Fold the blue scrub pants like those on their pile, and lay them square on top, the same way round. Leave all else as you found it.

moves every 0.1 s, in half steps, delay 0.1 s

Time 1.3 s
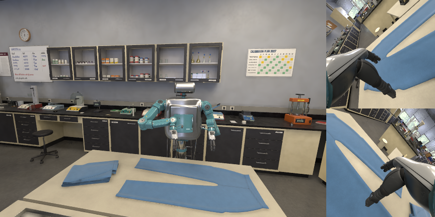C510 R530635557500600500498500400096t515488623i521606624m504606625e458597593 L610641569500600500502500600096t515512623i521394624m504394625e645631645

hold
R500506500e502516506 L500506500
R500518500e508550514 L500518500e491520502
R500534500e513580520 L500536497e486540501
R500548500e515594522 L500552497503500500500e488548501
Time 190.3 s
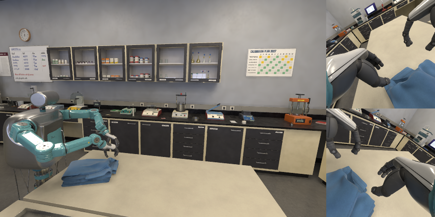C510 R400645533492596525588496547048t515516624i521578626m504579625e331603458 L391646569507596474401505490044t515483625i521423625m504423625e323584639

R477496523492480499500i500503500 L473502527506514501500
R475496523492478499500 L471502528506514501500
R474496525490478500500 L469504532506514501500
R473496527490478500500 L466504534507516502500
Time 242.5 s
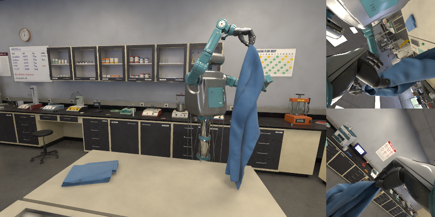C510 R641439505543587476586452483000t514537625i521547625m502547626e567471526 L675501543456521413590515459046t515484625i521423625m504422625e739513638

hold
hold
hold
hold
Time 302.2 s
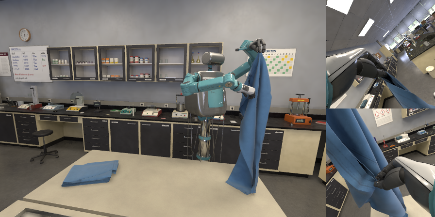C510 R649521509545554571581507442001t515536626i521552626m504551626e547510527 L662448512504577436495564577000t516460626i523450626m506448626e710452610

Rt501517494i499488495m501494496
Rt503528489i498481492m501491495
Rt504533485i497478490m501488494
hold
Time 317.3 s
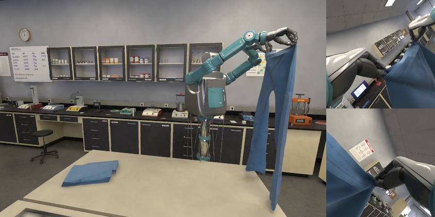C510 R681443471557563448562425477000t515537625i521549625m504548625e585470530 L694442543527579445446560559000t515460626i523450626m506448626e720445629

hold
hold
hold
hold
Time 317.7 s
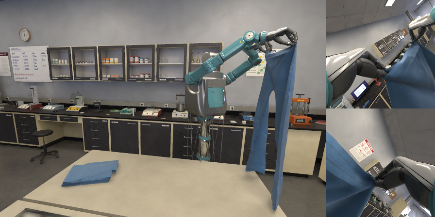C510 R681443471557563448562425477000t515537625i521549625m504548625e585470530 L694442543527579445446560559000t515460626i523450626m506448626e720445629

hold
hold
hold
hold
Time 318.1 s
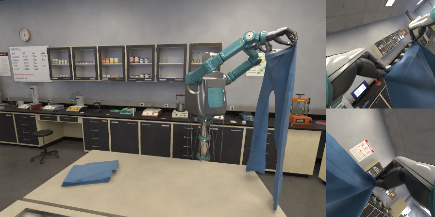C510 R681443471557563448562425477000t515537625i521549625m504548625e585470530 L694442543527579445446560559000t515460626i523450626m506448626e720445629

hold
hold
hold
hold
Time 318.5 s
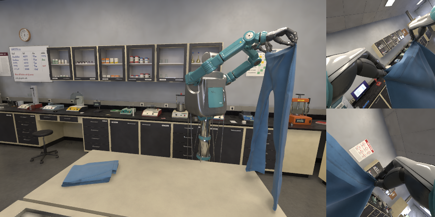C510 R681443471557563448562425477000t515537625i521549625m504548625e585470530 L694442543527579445446560559000t515460626i523450626m506448626e720445629

hold
hold
hold
hold
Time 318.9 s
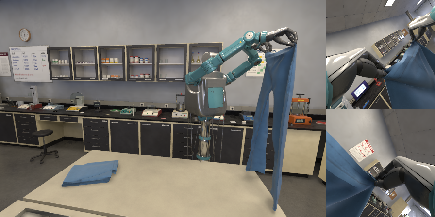C510 R681443471557563448562425477000t515537625i521549625m504548625e585470530 L694442543527579445446560559000t515460626i523450626m506448626e720445629

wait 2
L498500501500494500500
L498498501501488502500
L497498500501482502500
L496498501501480502500
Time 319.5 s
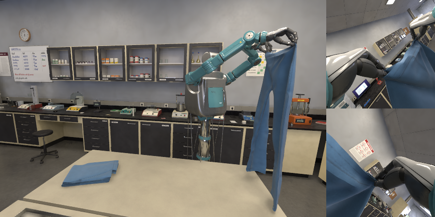C510 R681443471557563448562425477000t515537625i521549625m504548625e585470530 L694442543529579446444560557000t515460626i523450626m506448627e719444628

L497498502500480500500
L498498501500478500500
L498500501503476500500e461474490
L498500501503474500500e455466498
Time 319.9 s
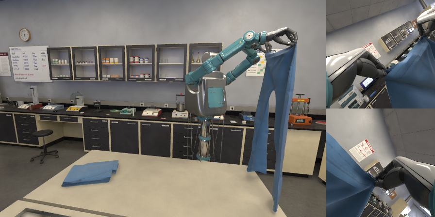C510 R681443471557563448562425477000t515537625i521549625m504548625e585470530 L694442544537580452434559547000t515460626i523450626m506448627e711440624

L497498502501474502500e453466499
L496498501501476502500e453472496
L497498500503476500500e453474496
L498498501503476500500e451476496
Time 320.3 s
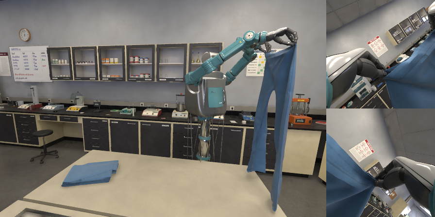C510 R681443471557563448562425477000t515537625i521549625m504548625e585470529 L693442544544581461426558535000t515460626i523450626m506448627e701434624

L498498501501478502500e455480498
L498498501501480502500e458484498
L498498501500484500500
L498498501502486499500e471492495
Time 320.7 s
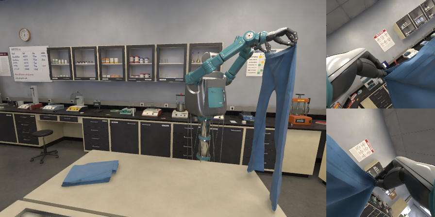C510 R681443471557563448562425477000t515537625i521549625m504548625e585470530 L694442544549582470421556524000t515460626i523450626m506448627e693430623

hold
hold
hold
hold
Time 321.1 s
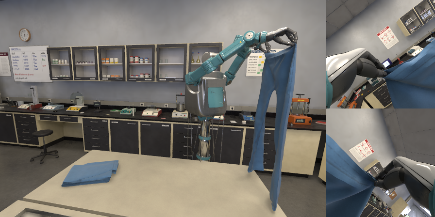C510 R681443471557563448562425477000t515537625i521549625m504548625e585470530 L694442544551582473420557521000t515460626i523450626m506448627e690430622

hold
hold
hold
hold
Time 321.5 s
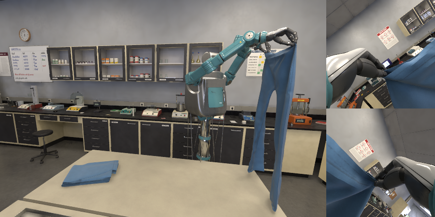C510 R681443471557563448562425477000t515537625i521549625m504548625e585470529 L694442544551582472420557521000t515460626i523450626m506448627e690430622

hold
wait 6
R496502501500498500500 L496504501500498503500
R491508502501498502500e485498497 L491508502501498504500
R486514501502496503500 L487512503504500505500e493498501
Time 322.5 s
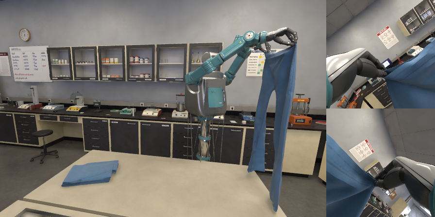C510 R680443471558564449563425478000t515537625i521549625m504548625e584470529 L693443545550582473419556520000t515460626i523450626m506448627e690430622

R483514501502496503500 L485514504504500505500e490494503
R482514504504496502500 L484516505504500505500e487492503
R482516504505496503500 L484516505504498505500e488496501
R482520504504494505500 L484518505502498506500e490498497
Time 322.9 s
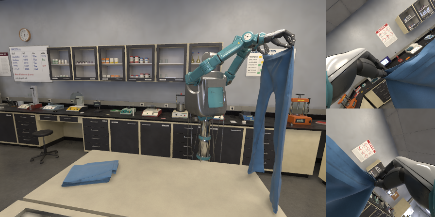C510 R677447472558566452565427477000t515537625i521549625m504548625e579471528 L690446545547585475418552522000t515460626i523450626m506448627e688429622

R481520502504494505500 L482520504503498508500
R478520502505494503500 L480522503503498508500
R477522503505494503500 L478522505505500506500e486498498
R475524504504494505500 L477524506506500508500e480494503
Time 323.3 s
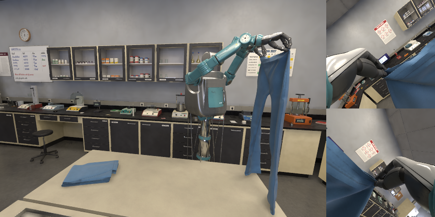C510 R673451472557569456568430478000t515537625i521549625m504548625e575474526 L686451546543587478415548521000t515460626i523450626m506448627e686429621

R474524505504494505500 L475524507505498509500e483496501
R474526505504496505500 L475526507503498508500
R472528504505496506500 L474528505505500506500
R474528505506496508500 L474528505506502508500
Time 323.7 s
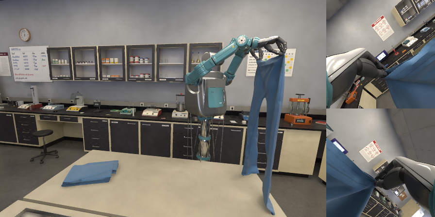C510 R668456473557572460570432478000t515537625i521549625m504548625e571477525 L682456547539590480412543522000t515460626i523450626m506448627e684429621

R471528505505496506500 L472528507505502506500
R469530506505496506500 L471530508505502506500
R469530506505496506500 L468530508503502508500
R469530506506498508500 L469530506505500509500
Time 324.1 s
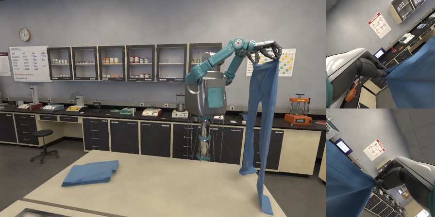C510 R661464475554576464575437478000t515537625i521549625m504548625e563481524 L675463549534593483411537525000t515460626i523450626m506448627e683430618

R469530506506498508500 L471532505506500508500
R469530506503496508500 L469532506506502508500
R468530505503496508500 L468532508505502506500
R467532506506496508500 L468530508505500506500
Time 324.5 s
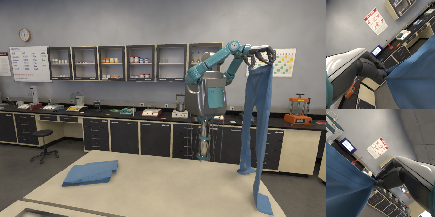C510 R655470476550580468578442478000t515537625i521549625m504548625e557484524 L668470550529595487409531527000t515460626i523450626m506448627e681432616

R468530508505496506500 L469530506505500506500
R468530508505496506500 L469530506503502508500
R469530506505498506500 L469530506503502508500
R471528508505498506500 L471530508505502506500
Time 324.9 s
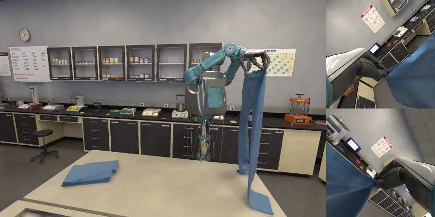C510 R649476477548583472581446478000t515537625i521549625m504548625e553487524 L662476551525596489408527528000t515460626i523450626m506448627e680433614

R469528506503496508500 L471528508505502506500
R471526505503496508500 L469528506505500506500
R472528507505498506500 L471528505505500506500
R474526505504498505500 L474526505505500506500
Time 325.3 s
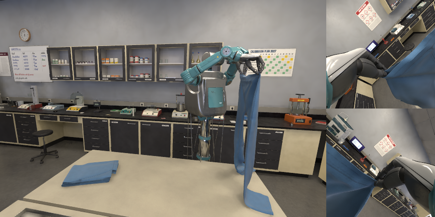C510 R643483479544586475584451478000t515537625i521549625m504548625e547489525 L656482553520598492407522530000t515460626i523450626m506448627e678435611

R474524505504498505500 L475524504502502506500
R475522504504498505500 L477522506502502506500
R477520506504498505500 L478520507504500505500
R479518506504498505500 L479518506502500503500
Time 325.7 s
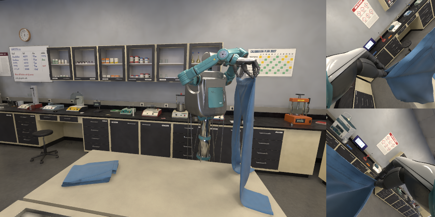C510 R637488480541588478586454477000t515537625i521550625m504548625e542491526 L650488554516598494407517531000t515460626i523450626m506448627e676437608

R484516505502498503500 L482516504502500503500
R488508501 L490510503
Re496492501
L500500500
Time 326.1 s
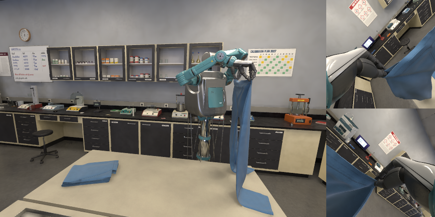C510 R633492481540589480587456478000t515537625i521550625m504548625e539492527 L647491555514599496406515531000t515460626i523450626m506448627e675438607

hold
hold
R500500500
B498497500
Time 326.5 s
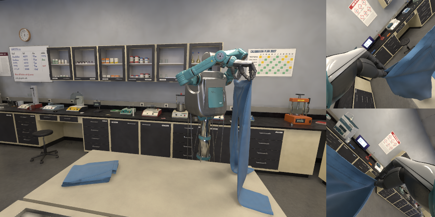C510 R633491481540590480587456478000t515537625i521550625m504548625e539492528 L647491555514599496406515531000t515460626i523450626m506448627e674438606

B491489500
B481478500
R487498503500500500500 B472467500
R481496505 B467460499
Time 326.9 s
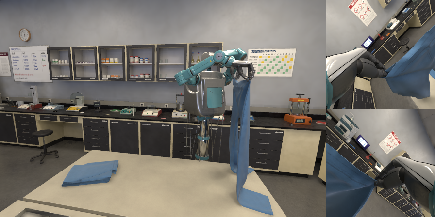C510 R627492482539590480587457478000t515537625i521550625m504548625e528492529 L640492556514599496406514531000t515460626i523450626m506448627e663438609

B466459499
B470463500
B476471500
B485482500
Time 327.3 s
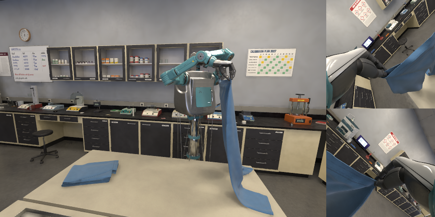C510 R603491486540589480587456478000t515537625i521550625m504548625e511492532 L616491560515599496406515531000t515460626i523450626m506448627e646438611

hold
hold
hold
hold
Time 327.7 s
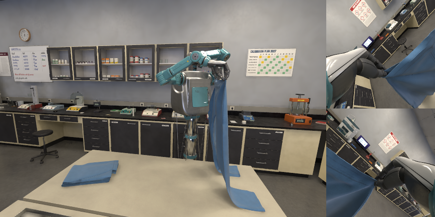C510 R599492487539590480587457478000t515537625i521550625m504548625e505492533 L612491561514599496406515531000t515460626i523450626m506448627e640438612

hold
hold
hold
hold
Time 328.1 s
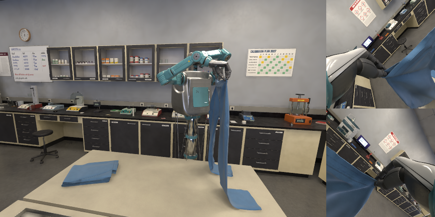C510 R599492487539590480587457478000t515537625i521550625m504548625e505492533 L612491561514599496406515531000t515460626i523450626m506448627e640438612

hold
hold
hold
hold
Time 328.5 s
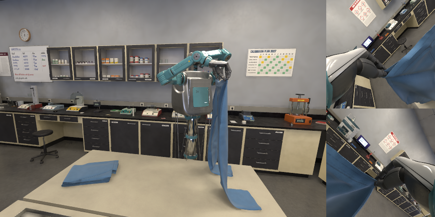C510 R599492487539590480587457478000t515537625i521550625m504548625e505492533 L613491560514599496406515531000t515460626i523450626m506448627e640438612

hold
hold
hold
hold
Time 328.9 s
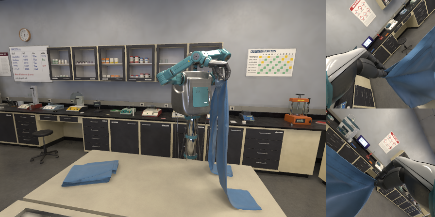C510 R599492487539590480587457478000t515537625i521550625m504548625e505492533 L613491560514599496406515531000t515460626i523450626m506448627e640438612

hold
hold
hold
hold
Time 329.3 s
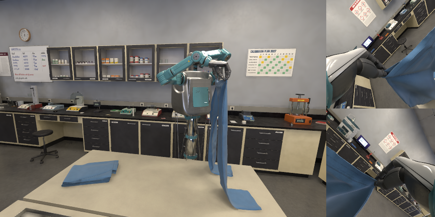C510 R599492487539590480587457478000t515537625i521550625m504548625e505492533 L612491560514599496406515531000t515460626i523450626m506448627e640438612

hold
hold
hold
hold
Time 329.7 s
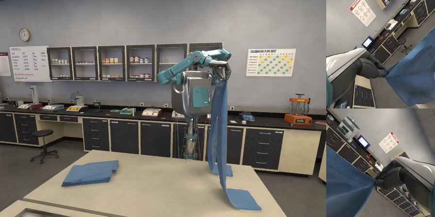C510 R599492487539590480587457478000t515537625i521550625m504548625e505492533 L612491560514599496406515531000t515460626i523450626m506448627e640438612

hold
hold
hold
hold
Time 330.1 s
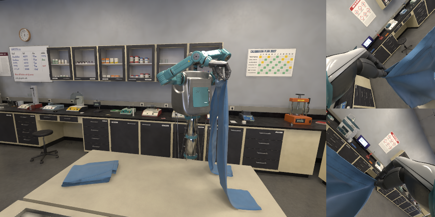C510 R599492487539590480587457478000t515537625i521550625m504548625e505492533 L612491560514599496406515531000t515460626i523450626m506448627e640438612

hold
hold
hold
hold
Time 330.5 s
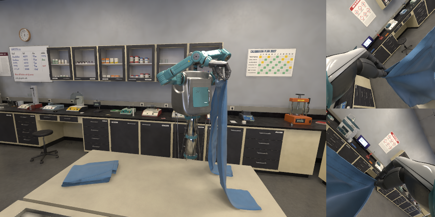C510 R599492487539590480587457478000t515537625i521550625m504548625e505492533 L612491560514599496406515531000t515460626i523450626m506448627e640438612

hold
hold
hold
hold
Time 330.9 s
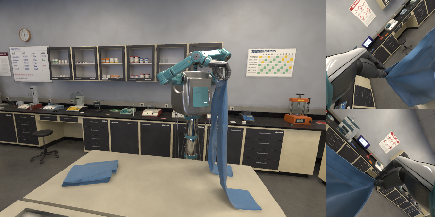C510 R599492487539590480587457478000t515537625i521550625m504548625e505492533 L612491560514599496406515531000t515460626i523450626m506448627e640438612

hold
hold
hold
L500500500
R503500500 L503500500 B499499500
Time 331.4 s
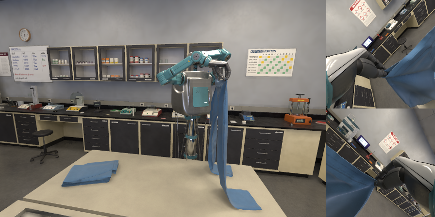C510 R599492487539590480587457478000t515537625i521550625m504548625e505492533 L612491560514599496406515531000t515460626i523450626m506448627e640438612

R507500499 L507500499 B498498500
R509500498 L509498498 B497497500
R509498498 L509498498 B497496500
R510498497 L513498497 B496495500
